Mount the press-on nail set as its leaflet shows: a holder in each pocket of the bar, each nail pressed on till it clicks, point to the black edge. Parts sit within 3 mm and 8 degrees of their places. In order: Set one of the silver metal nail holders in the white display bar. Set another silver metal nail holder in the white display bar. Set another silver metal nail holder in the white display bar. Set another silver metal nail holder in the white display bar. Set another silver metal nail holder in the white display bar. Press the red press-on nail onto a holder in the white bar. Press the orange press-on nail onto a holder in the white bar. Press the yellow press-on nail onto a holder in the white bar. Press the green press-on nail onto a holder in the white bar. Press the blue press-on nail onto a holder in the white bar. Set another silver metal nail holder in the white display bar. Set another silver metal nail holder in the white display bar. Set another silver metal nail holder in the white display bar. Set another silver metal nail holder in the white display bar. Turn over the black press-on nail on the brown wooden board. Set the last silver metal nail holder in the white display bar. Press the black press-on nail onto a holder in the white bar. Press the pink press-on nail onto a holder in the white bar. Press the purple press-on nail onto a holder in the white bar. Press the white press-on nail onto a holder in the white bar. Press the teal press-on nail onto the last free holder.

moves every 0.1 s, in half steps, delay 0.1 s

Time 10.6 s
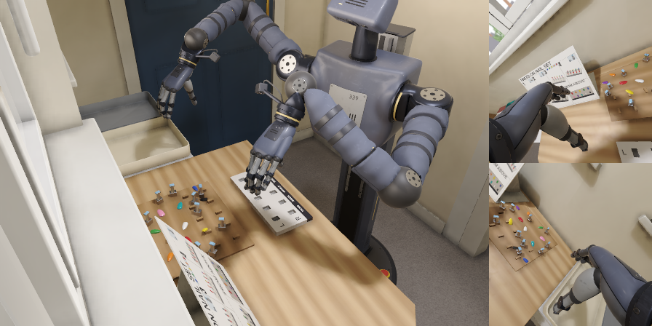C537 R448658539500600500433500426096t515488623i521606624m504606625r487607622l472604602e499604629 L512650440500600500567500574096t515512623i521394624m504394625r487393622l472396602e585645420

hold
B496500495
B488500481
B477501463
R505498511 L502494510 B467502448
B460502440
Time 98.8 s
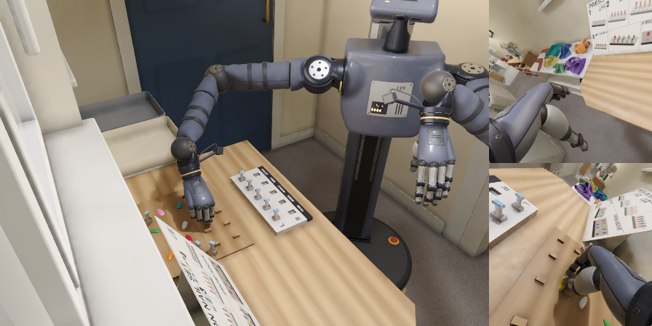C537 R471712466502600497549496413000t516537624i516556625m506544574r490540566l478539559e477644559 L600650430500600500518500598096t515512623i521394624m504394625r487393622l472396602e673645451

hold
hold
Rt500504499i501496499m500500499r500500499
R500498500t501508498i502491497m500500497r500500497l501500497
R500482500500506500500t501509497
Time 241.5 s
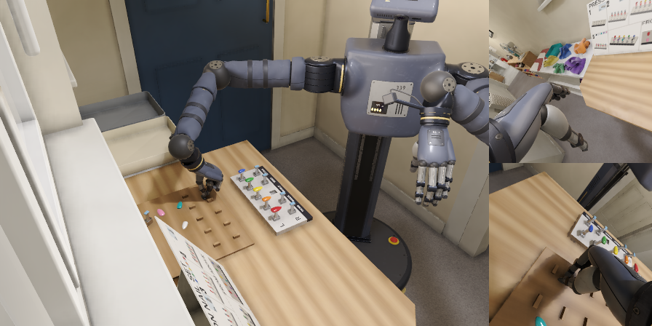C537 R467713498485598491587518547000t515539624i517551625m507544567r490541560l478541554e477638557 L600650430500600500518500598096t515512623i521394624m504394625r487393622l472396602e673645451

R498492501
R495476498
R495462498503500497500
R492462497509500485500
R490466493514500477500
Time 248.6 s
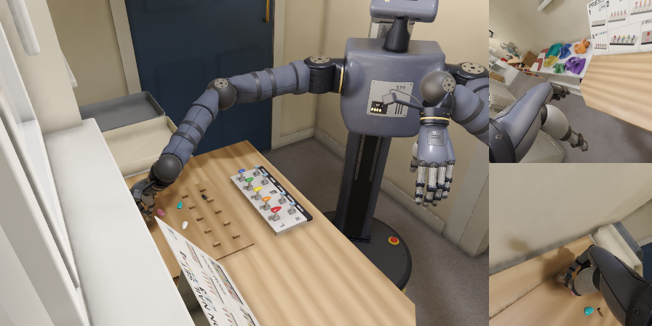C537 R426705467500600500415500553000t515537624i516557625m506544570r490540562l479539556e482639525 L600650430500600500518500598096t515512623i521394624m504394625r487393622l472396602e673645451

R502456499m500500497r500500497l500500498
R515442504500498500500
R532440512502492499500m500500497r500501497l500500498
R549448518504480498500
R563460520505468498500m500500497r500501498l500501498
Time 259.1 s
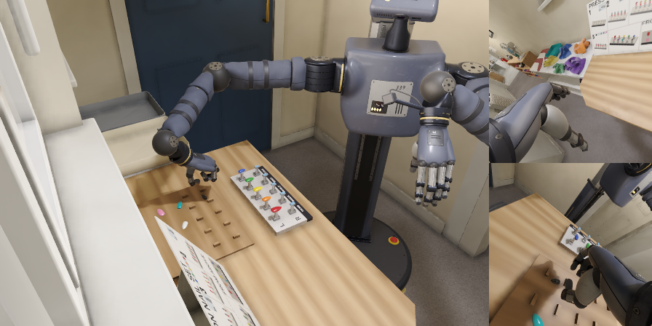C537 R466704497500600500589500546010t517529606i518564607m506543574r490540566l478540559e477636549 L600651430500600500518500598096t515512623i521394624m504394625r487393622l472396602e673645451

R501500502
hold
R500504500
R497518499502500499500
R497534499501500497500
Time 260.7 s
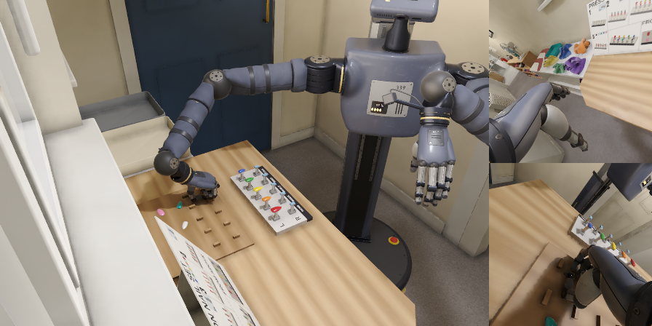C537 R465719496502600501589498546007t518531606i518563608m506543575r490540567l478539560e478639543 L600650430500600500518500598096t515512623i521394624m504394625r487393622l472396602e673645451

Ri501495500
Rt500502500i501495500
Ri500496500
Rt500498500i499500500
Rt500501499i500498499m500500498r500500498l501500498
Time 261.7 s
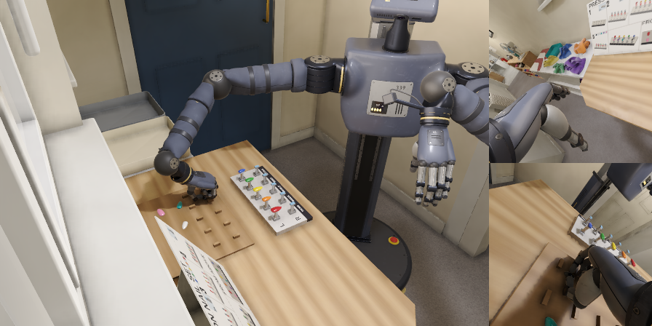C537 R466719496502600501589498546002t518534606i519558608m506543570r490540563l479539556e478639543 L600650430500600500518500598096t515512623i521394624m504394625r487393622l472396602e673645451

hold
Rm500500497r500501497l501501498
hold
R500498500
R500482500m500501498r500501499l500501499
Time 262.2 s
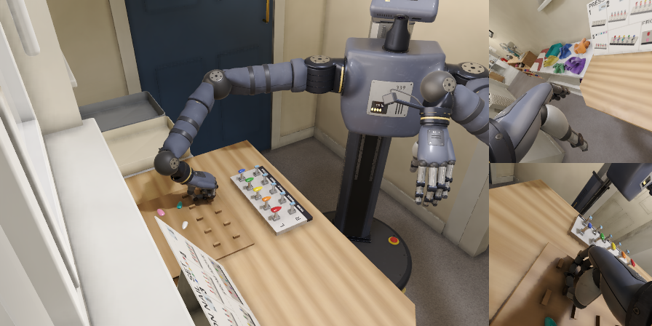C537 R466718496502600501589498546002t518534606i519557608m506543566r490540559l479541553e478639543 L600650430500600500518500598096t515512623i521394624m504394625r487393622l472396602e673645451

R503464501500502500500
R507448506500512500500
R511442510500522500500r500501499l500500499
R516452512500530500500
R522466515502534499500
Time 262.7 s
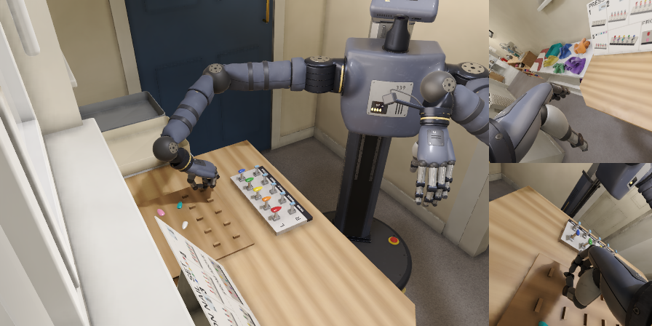C537 R468706498502600500595498532002t518534606i519557608m506544565r490542558l478541552e477637553 L600650430500600500518500598096t515512623i521394624m504394625r487393622l472396602e673645451

R523474514502536499500t500504498i500495498
R526480515500538500500
R530482518500538500500
R530484518500536500500
R528490518500536500500
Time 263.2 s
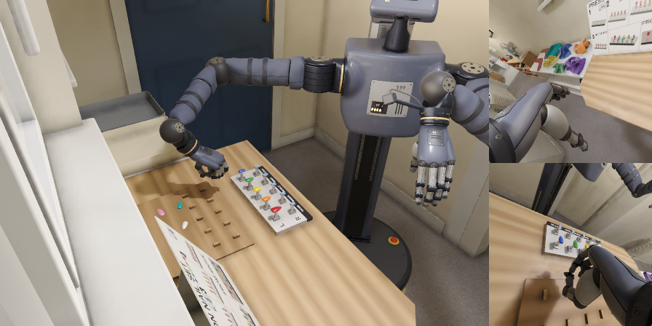C537 R475700502501600501600499497002t518534607i518557608m506544564r490542558l478541552e478638569 L600650430500600500518500598096t515512623i521394624m504394625r487393622l472396602e673645451

R530494519500538500500
R531494521500538500500e519518564
R529494522500536500500
R530496519500536500500
R530496519500536500500
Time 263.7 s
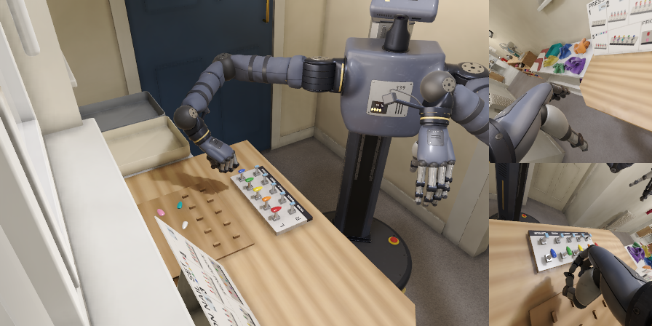C537 R484699508501600501593499463002t518534607i518557608m506544564r490542558l478541552e484642586 L600650430500600500518500598096t515512623i521394624m504394625r487393622l472396602e673645451

R530498519500536500500
R531500521500538500500
R531500521498538501500
R532500519498536501500
R532502519500536500500
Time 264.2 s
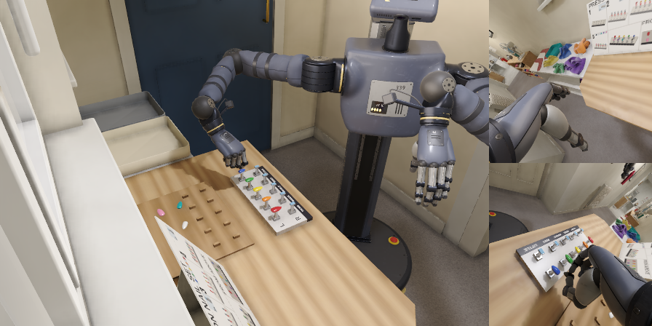C537 R492699513500600500574500433002t518534607i518557608m506544564r490542558l478541552e493643602 L600650430500600500518500598096t515512623i521394624m504394625r487393622l472396602e673645451

R532502519500536500500e538506547
R533502520500536500500
R537504525498536501500
R546510530500530500500
R551514532500522500500
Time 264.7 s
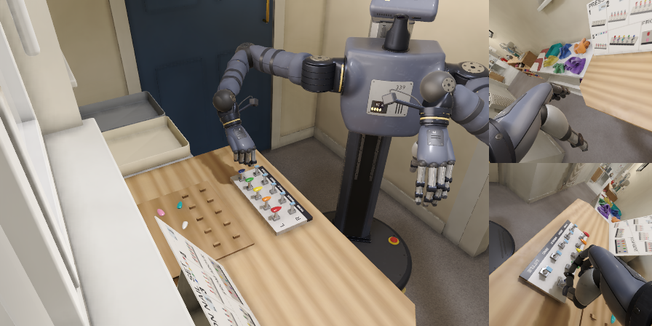C537 R503700520500600500548500412002t518534607i518557608m506544564r490542558l478541552e505642615 L600650430500600500518500598096t515512623i521394624m504394625r487393622l472396602e673645451

R537524525
R519528513
R507518506499500498500
R501506502
hold
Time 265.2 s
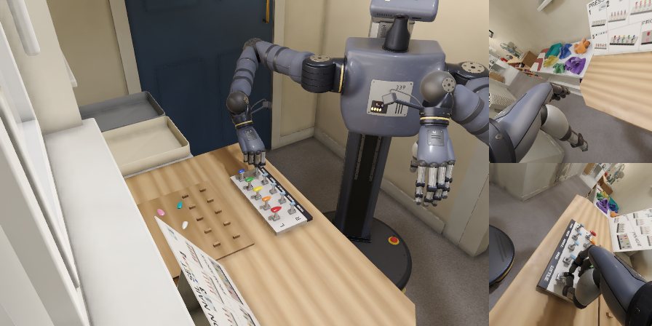C537 R508705523500600500543499410002t518534607i518557608m506544564r490542558l478541552e510641620 L600650430500600500518500598096t515512623i521394624m504394625r487393622l472396602e673645451

hold
hold
R501502497501498502500
R501506497501496502500
R501508497500496500500
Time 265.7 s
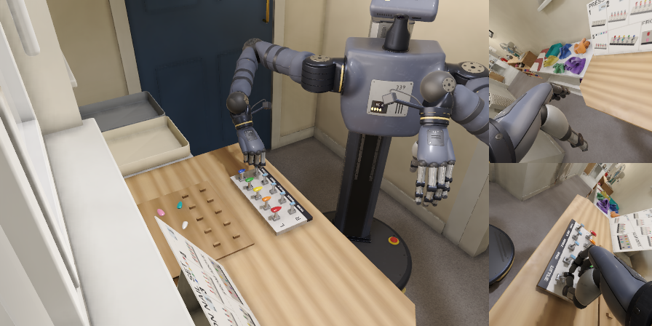C537 R508706523500600500545500411002t518534607i518557608m506544564r490542558l478541552e509641619 L600650430500600500518500598096t515512623i521394624m504394625r487393622l472396602e673645451

R501510497
R502510499e500510500
R500508500
R500500500
hold
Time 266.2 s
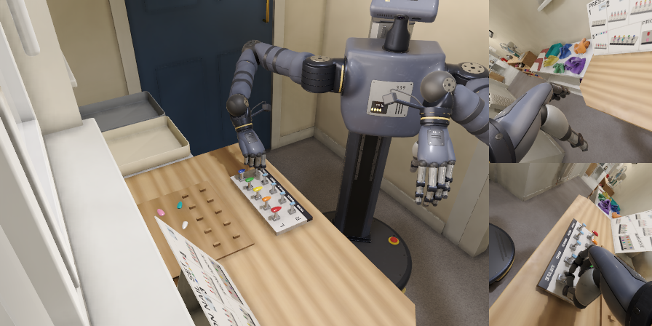C537 R508707522500600500545500411002t518534606i518557608m506544564r490542558l478541552e508643618 L600650430500600500518500598096t515512623i521394624m504394625r487393622l472396602e673645451

hold
hold
Rt500504499i501495497
hold
Rt500503499i501496497
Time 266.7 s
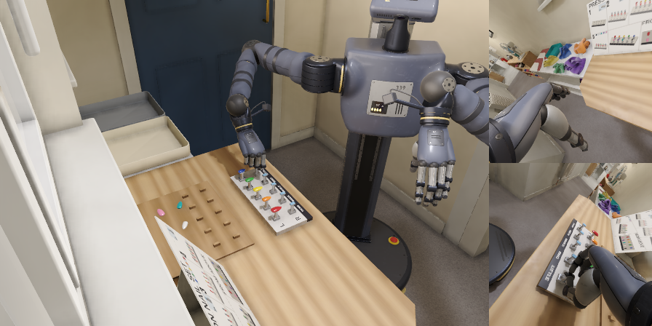C537 R508707522500600500545500411002t518534606i518557608m506544564r490542558l478541552e508643618 L600650430500600500518500598096t515512623i521394624m504394625r487393622l472396602e673645451

R501498502t500501500i500498499
Rt500499500i500501500
Rt500498500i500502500
R502500499t500496500i499504500
Rt500493502i499508500m500500502r500499502l500499501
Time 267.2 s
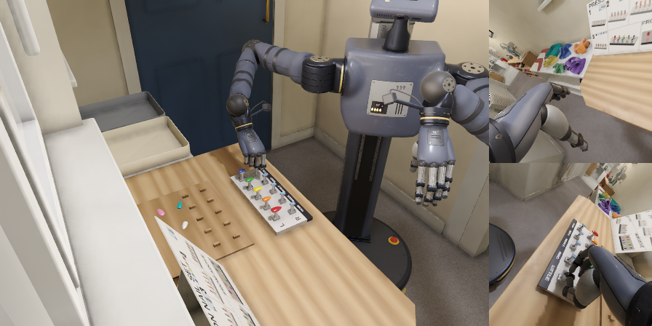C537 R509707523500600500545500411005t517532606i518559608m506544564r490542558l478541552e509643619 L600650430500600500518500598096t515512623i521394624m504394625r487393622l472396602e673645451

R500500500t500492501i499510500m500499505r500500503l500500503
R500496500t500495500m500500506r500499504l500499503
R500492500t500499499m500500506l500499503
R497486499m500500504r500500502
R491478495m500500503r500500502l500500502
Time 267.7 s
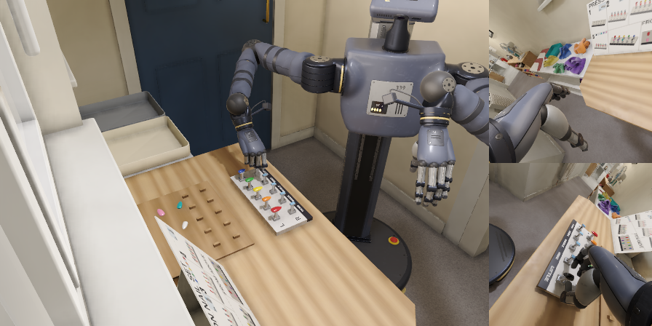C537 R508705522500600500545500411016t517525607i517569608m506544572r490541562l478540556e509642619 L600650430500600500518500598096t515512623i521394624m504394625r487393622l472396602e673645451

R474472485500502500500
R456472474500506500500m500500501r500500502l501500502
R432478460502520499500r500500502
R409482448500534500500
R397488440500544500500r500499502l500499501
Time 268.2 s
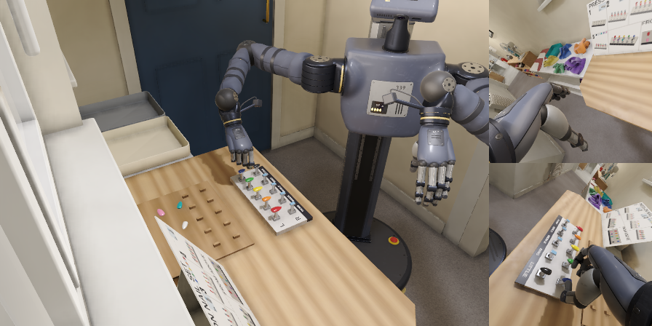C537 R493698514500600500532500405016t517525607i517569608m506544574r490541565l479540558e501641612 L600650430500600500518500598096t515512623i521394624m504394625r487393622l472396602e673645451

R393494436500550500500e454498446
R391498436499552503500
R390500439499554503500
R390500439501554502500
R391500436501554502500
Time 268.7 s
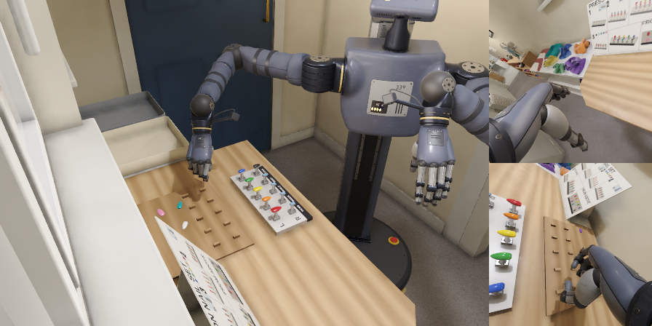C537 R463698497501600500484501401016t517525607i517569608m506544574r490540566l478539559e488638596 L600650430500600500518500598096t515512623i521394624m504394625r487393622l472396602e673645451

R391504436499552503500
R392508438499546503500
R402512445499532503500
R419516455499518503500
R448522471
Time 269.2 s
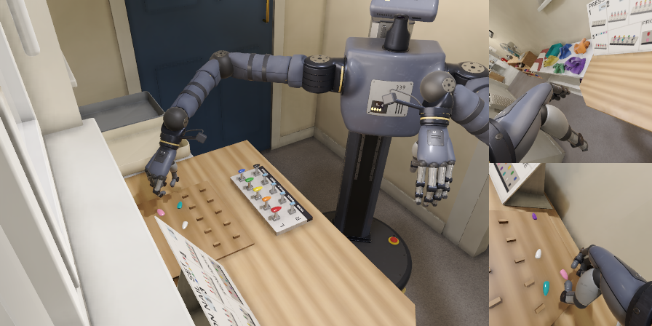C537 R436700482501600500451500413016t517525607i517569608m506544574r490540566l478539559e480637574 L600650430500600500518500598096t515512623i521394624m504394625r487393622l472396602e673645451

R472526486
R489518496
R497508499501502502500
hold
hold
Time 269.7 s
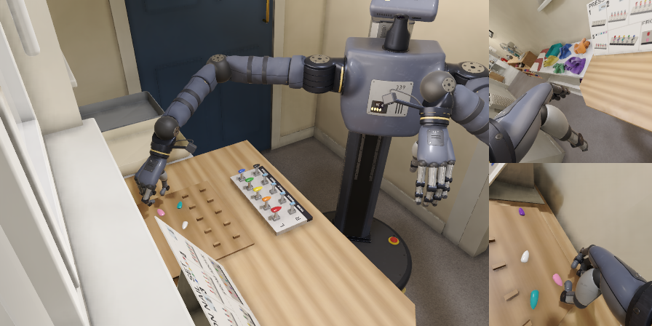C537 R432704480500600500449500414016t517525607i517569608m506544574r490540566l478539559e478637570 L600650430500600500518500598096t515512623i521394624m504394625r487393622l472396602e673645451

R500516500498498501500
R500534500496498502500
R501550502496498502500
R503556501
R502548499
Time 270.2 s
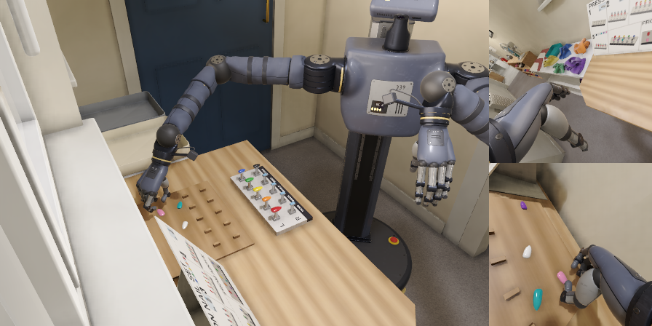C537 R432714480499600498451498413016t517525607i517569608m506544574r490540566l478539559e478638568 L600650430500600500518500598096t515512623i521394624m504394625r487393622l472396602e673645451

R500534500
R500518500
hold
hold
hold
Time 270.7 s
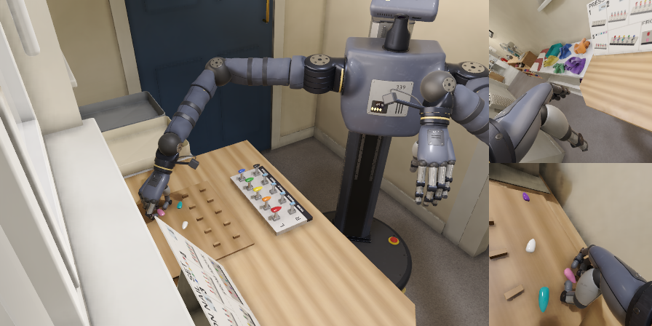C537 R432719479499600498451498413016t517525606i517569608m506544574r490540566l478539559e478638566 L600650430500600500518500598096t515512623i521394624m504394625r487393622l472396602e673645451

Rt500504500i500496500
Rt500505500i500495500
R499502503i500495500
Ri500495500
Ri501495500
Rt500502500i501495500
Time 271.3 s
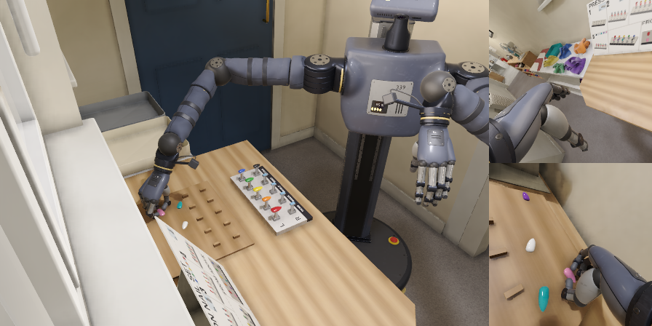C537 R432719480499600498451498413007t517530606i518561608m506544574r490540566l478539559e478638566 L600650430500600500518500598096t515512623i521394624m504394625r487393622l472396602e673645451

R500502500t500503500i501495500
Ri500498500
Rt500501499i500498499r500501499
Rt501503498i501496498m500500497r500500497l501501498
R500502500
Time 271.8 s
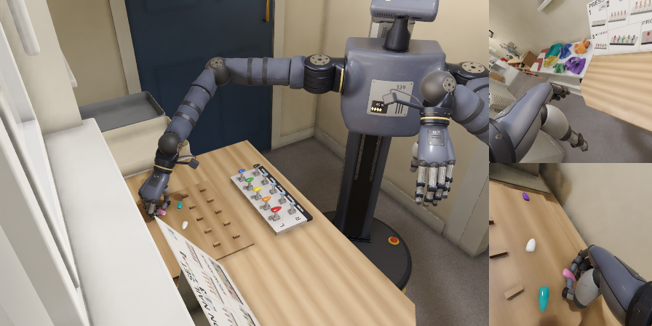C537 R432719480499600498451498413005t517531606i518559608m506544573r490540565l479539559e478638566 L600650430500600500518500598096t515512623i521394624m504394625r487393622l472396602e673645451

Rm500500497r500500497l501500497
Ri500496498m500500497r500500497l500500498
hold
Rm500500497r500500497l500500498
hold
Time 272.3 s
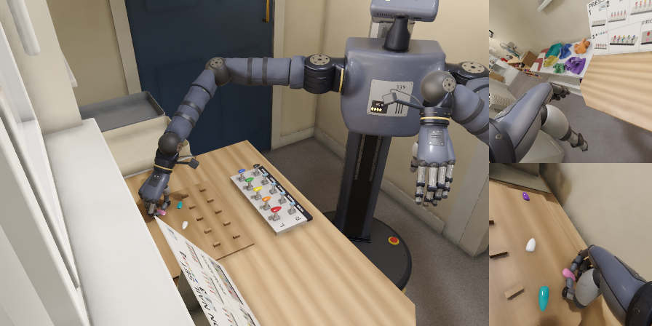C537 R432718480499600498451498413005t517532607i518560608m506544568r491540561l479540555e478638566 L600650430500600500518500598096t515512623i521394624m504394625r487393622l472396602e673645451

R500498500m500500497r499501498l500501498
R500486500
R497470499
R500440500m500501499r500501499l500501499
R503414501
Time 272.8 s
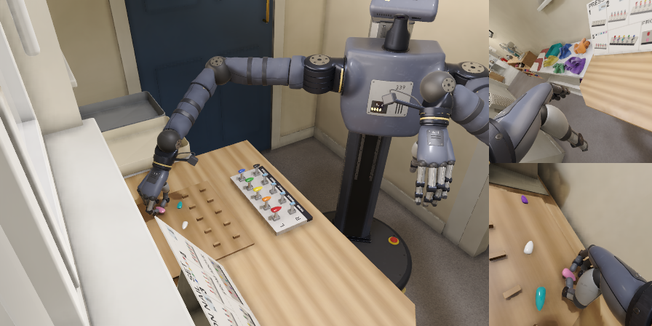C537 R432712480499600498451498413005t518532607i518560608m506544565r490541559l478541553e478638569 L600650430500600500518500598096t515512623i521394624m504394625r487393622l472396602e673645451

R512410503500498500500
R527422501500496500500r500501499
R545444498500484500500
R557466497500472500500
R557484497500466500500
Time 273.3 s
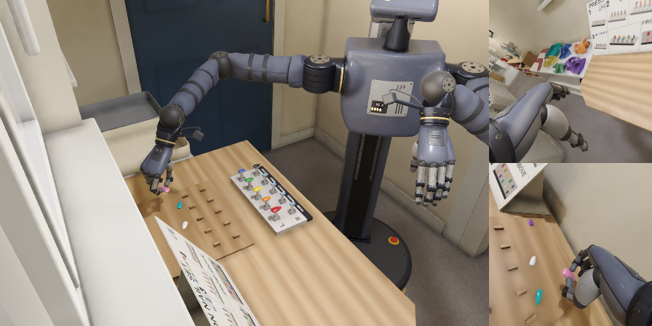C537 R441693480499600498461497408005t518532607i518560608m506545565r490542557l478542552e480636576 L600650430500600500518500598096t515512623i521394624m504394625r487393622l472396602e673645451

R549496498500464500500
R541500499500462500500
R536500497502462499500t500501499
R531500497502462499500t499500499i500497499m500499501r500500501l501499501
R530500498500462500500m500499502r500500502
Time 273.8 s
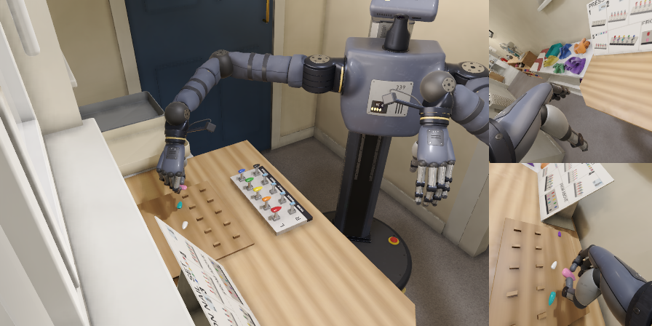C537 R452693479499600498496498400005t518532607i518560608m506545565r490542558l478541553e480636577 L600650430500600500518500598096t515512623i521394624m504394625r487393622l472396602e673645451

R528500499500462500500l501499502
R526498500501462502500m500500502
R524500500501462502500
R524500500502464499500
R526500500502464499500
